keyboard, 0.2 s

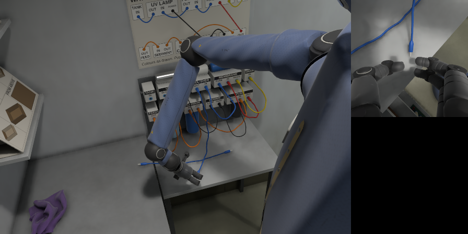R -29 1113 958, 29 87 40, 80 0 -59, 22, tips 0 -23 159, 15 22 160, -15 22 160. Base. Camera 1883, -6 61 79, 100 9 0

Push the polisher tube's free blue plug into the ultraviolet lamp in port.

> d11 f4 w14 x1 B 0 0 -0.1
